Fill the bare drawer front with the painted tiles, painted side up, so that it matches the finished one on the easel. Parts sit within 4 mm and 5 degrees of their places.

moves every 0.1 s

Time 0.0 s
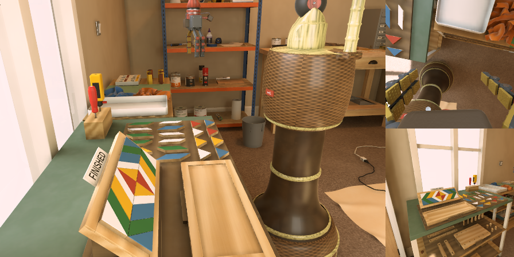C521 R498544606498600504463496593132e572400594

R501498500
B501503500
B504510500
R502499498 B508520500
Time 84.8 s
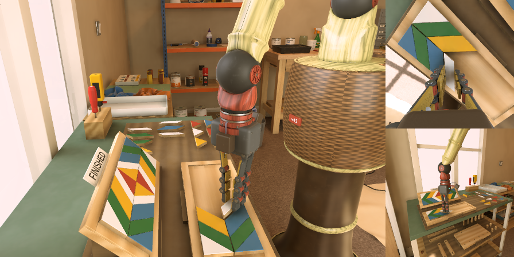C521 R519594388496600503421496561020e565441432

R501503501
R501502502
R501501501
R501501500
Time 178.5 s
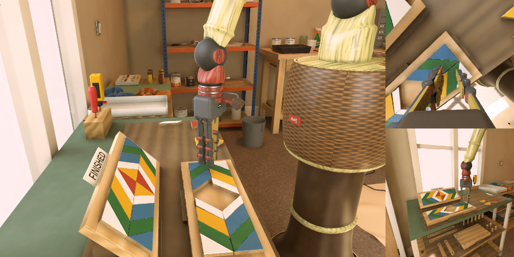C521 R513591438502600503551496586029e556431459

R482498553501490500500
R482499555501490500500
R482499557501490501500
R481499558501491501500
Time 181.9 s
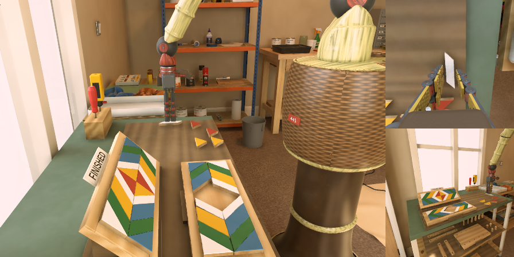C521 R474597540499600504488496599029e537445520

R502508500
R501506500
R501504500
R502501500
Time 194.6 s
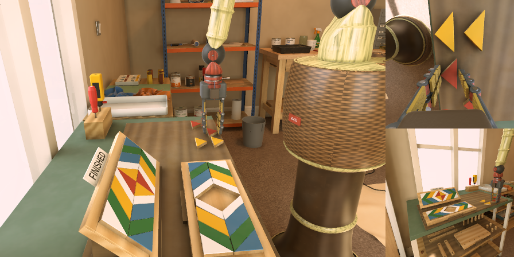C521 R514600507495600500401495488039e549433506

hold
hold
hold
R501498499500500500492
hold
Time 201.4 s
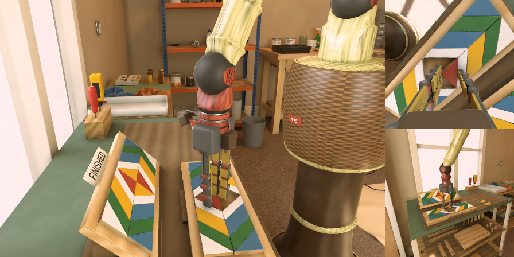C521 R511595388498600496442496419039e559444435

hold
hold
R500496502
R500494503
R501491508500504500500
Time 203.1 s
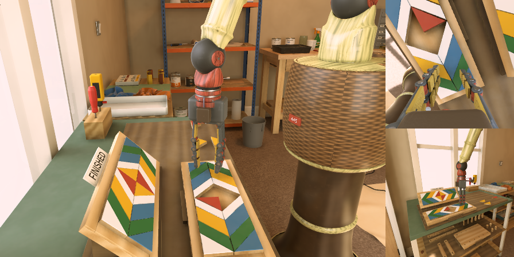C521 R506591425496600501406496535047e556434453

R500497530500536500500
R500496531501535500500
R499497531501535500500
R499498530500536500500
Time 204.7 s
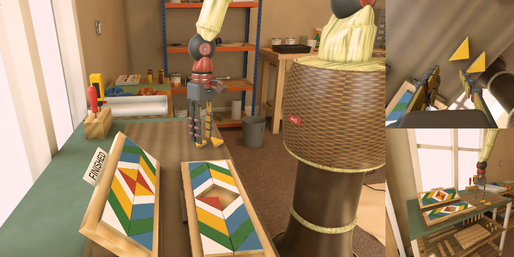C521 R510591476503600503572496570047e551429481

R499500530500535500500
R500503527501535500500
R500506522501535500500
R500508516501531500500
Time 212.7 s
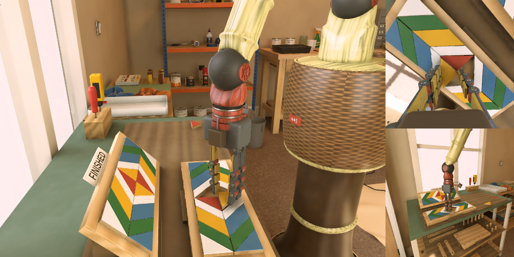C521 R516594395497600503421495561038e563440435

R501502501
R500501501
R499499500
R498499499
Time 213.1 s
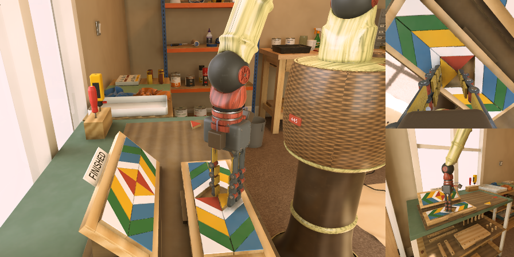C521 R516595395497600503421495561038e563441435

R499499499
hold
hold
R501498501499500500515
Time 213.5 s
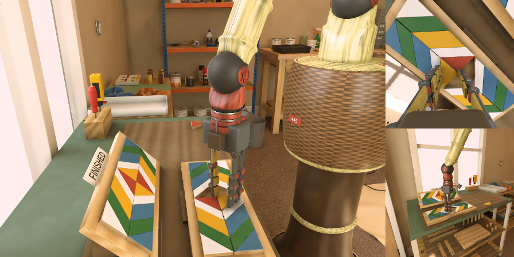C521 R515595395497600503421495561038e562441435

R501498501500500500506
hold
hold
hold
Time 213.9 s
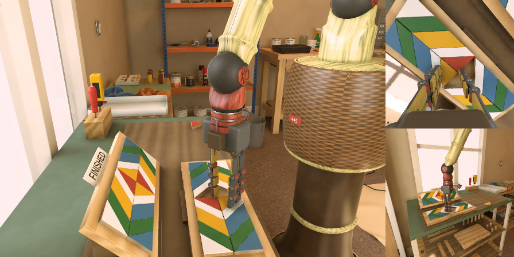C521 R515595394497600503421495561043e562441435

hold
hold
R500496503
R501491506
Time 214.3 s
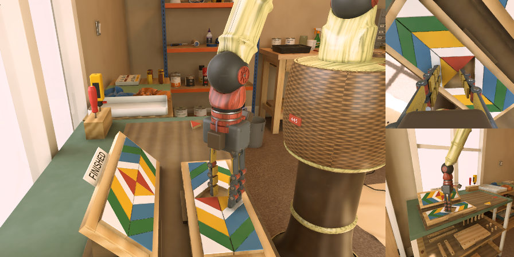C521 R515594395497600503421495561044e562441435

R501488515499498500500
R503489527499496500500
R504493542500493500500
R502496551500490500500
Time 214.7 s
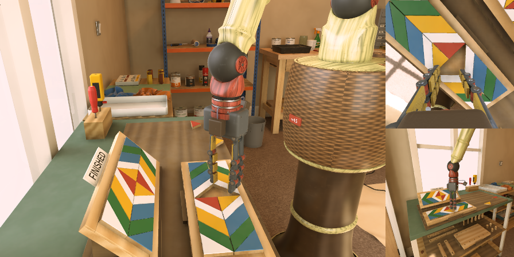C521 R516591406496600502417496555044e563436441

R501498556500488500500
R501499556500488500500
R501498555501488500500
R502497555501487500500
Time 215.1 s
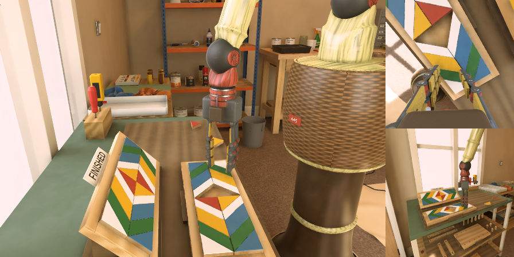C521 R515591428496600501409496540044e560431453

R503497555501487500500
R503497555501488501500
R503499556501488501500
R503500556501487500500
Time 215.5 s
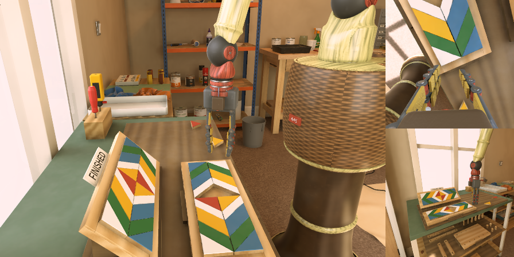C521 R516591449495600500403495523044e558427465

R503501555501487500500
R504500553501488500500
R504499554501488500500
R502498555501488500500
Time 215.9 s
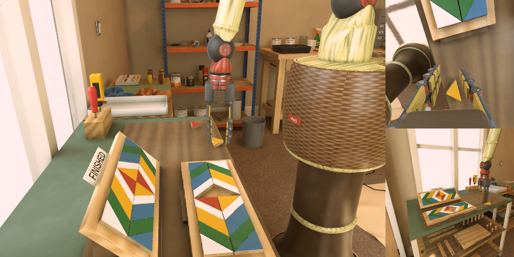C521 R517591470496600500400496506044e556426478

R500502551501488500500
R500507542501488500500
R501509529501489500500
R501509516501492500500
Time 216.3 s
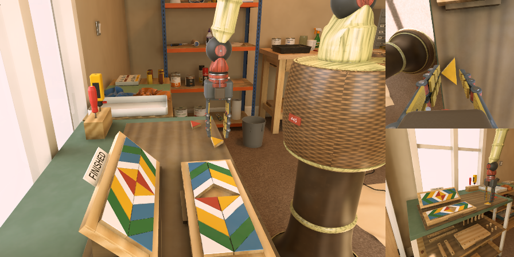C521 R518594485496600499401496490044e553427489

R501506506
hold
R501499500
hold
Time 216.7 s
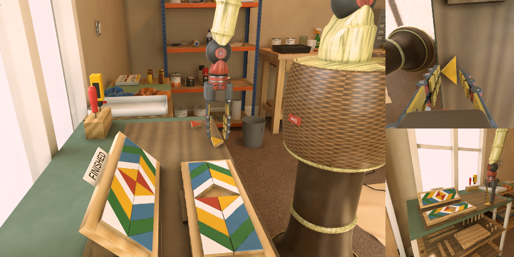C521 R518596485496600499401496488044e552429490

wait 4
R501499500
hold
hold
R501499500
R501503500
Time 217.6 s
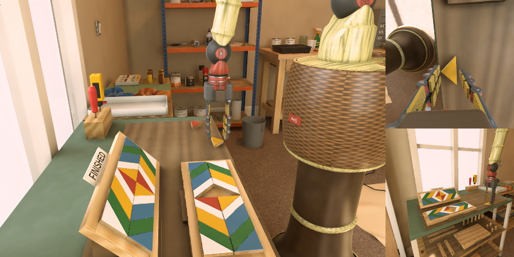C521 R518596485496600500401496488044e552429490

R501507501500499500500
R501508501
R500506501
R500504501
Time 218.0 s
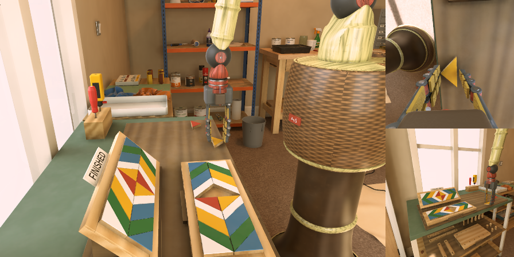C521 R518599485496600500401496487044e550431490

R501502501
hold
hold
R501499501500500501485
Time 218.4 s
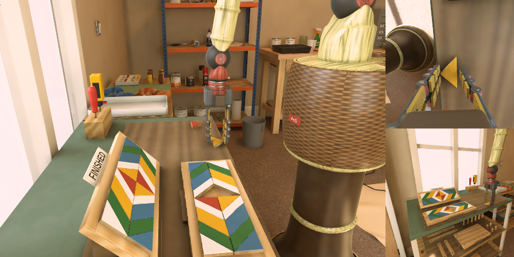C521 R518600486496600500401496487044e550432490

hold
hold
R501498500
hold
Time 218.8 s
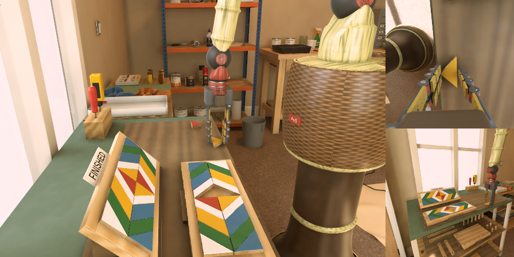C521 R518600486495600500401495487036e550432490

hold
hold
hold
R501499500499500500494
hold
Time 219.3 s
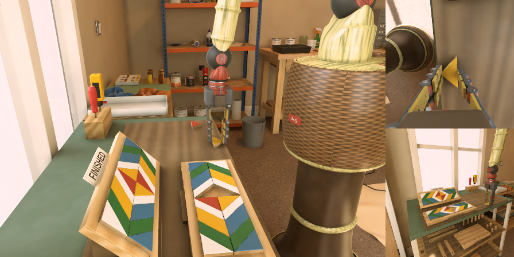C521 R518600486495600499401495487034e550432490

R501499500500500500500
hold
hold
hold
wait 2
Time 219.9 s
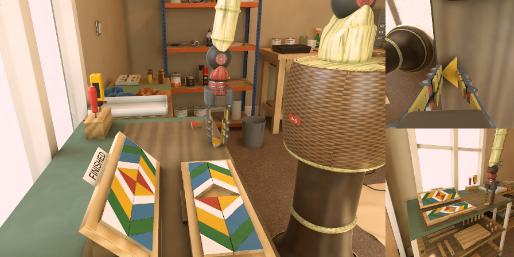C521 R518600486495600499401495487034e550432490

R501493499
R500486497
R498476488500503500500
R498471477500506500500
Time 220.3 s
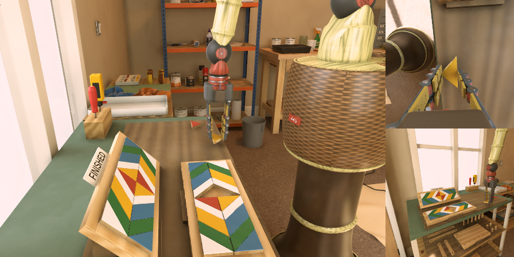C521 R517594483495600499401495490034e553428489

R497477461500510500500
R496489449500513500500
R493496442499514499500
R490497441499514499500
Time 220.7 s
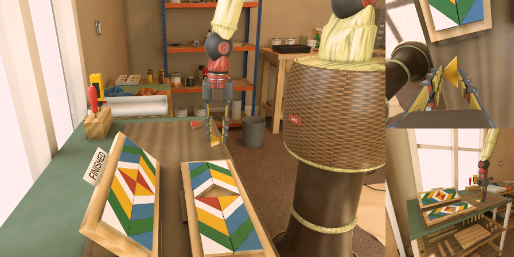C521 R515590463496600501400495507034e556425477

R491497442499515500500
R493497443499515500500
R495497443498515500500
R494498442498514500500
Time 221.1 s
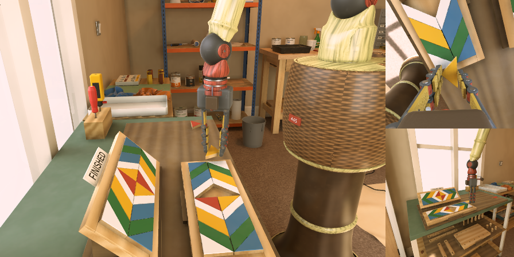C521 R512589440496600502404495528034e558427463

R494499442499514500500
R493499443499515500500
R492499442499515501500
R492500442499515500500
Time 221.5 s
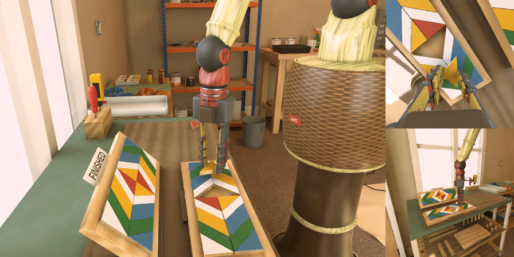C521 R509589417496600503412495546034e559432450

R493501448499514500500
R495503458498514500500
R498504473498511501500
R500504485499507500500
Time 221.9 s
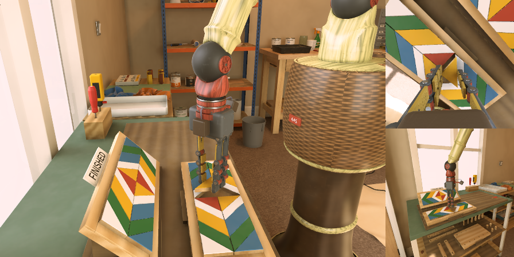C521 R508591402496600503421495561034e559438441

R501502495499503500500
hold
hold
hold
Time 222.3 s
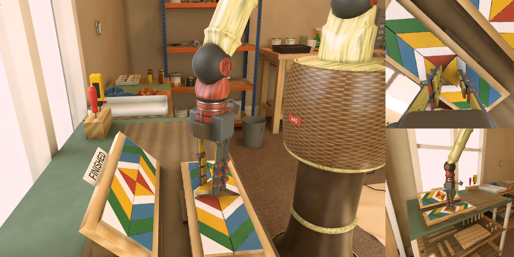C521 R508592401497600503422496562034e559439440

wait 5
R500499502
R501501503
R501504503
R501504502
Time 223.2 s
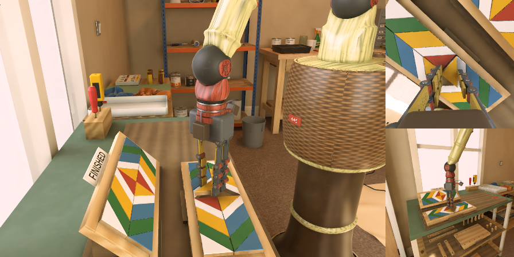C521 R508593402497600503422496562034e558440440

R501503501
R501502501
R502501502
R501500503
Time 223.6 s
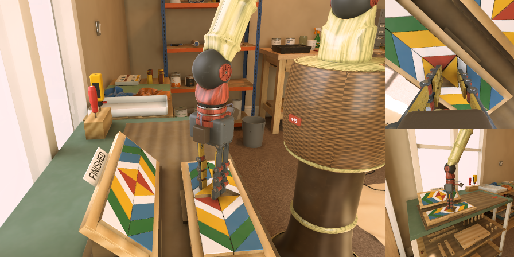C521 R508595402496600503422496562034e558441439

R501499503
R501499503
hold
hold
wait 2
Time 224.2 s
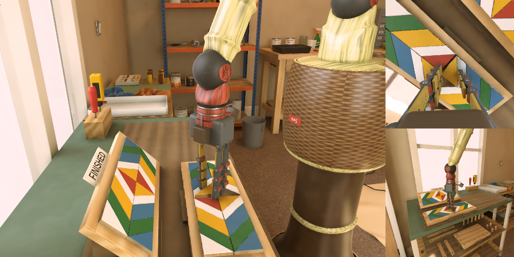C521 R508595402496600503422496562034e558441440

hold
R501499502
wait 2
R501498502500501500514
R501498502500501500506
R502498502500500500500
hold
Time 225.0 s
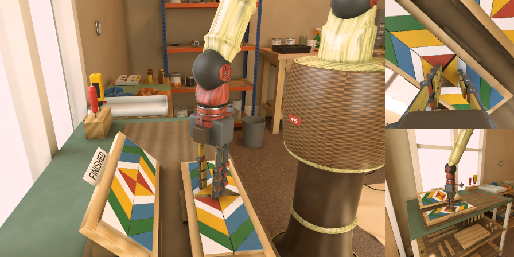C521 R508595403496600503422496563035e558441440

hold
hold
R499496502
R499492505
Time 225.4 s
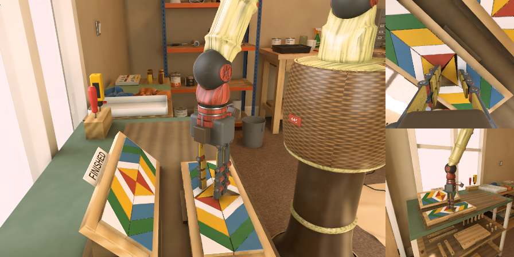C521 R508595403496600503422495563040e558441440

R499489515500499500500
R499489530500497500500
R498492545500495500503
R496495555500492500500
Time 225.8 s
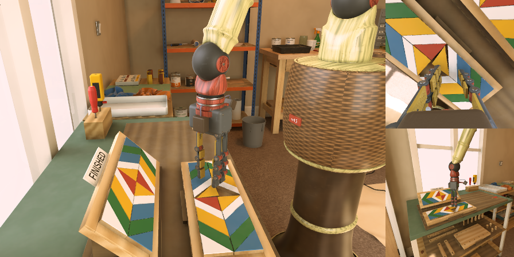C521 R507592413496600503420495560040e558436446

R495498559500490500500
R496500561500490500500
R497500560501490500500
R498498560501489500500
